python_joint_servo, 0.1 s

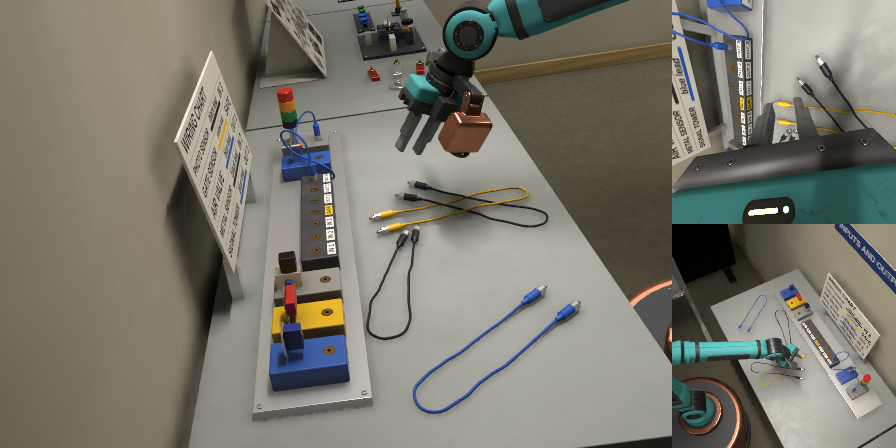R joints 35 -11 118 6 42 -129, 548 -326 116, 45 -24 -86, -89 -6 -45, 27. Camera 1005 703 627, -24 -83 -50, -93 35 -14
arm.servo_j([0.617, -0.184, 2.063, 0.104, 0.733, -2.251])
arm.gripper.move(0.027)

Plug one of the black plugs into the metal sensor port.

arm.servo_j([0.583, -0.191, 2.082, -0.012, 0.734, -2.341])
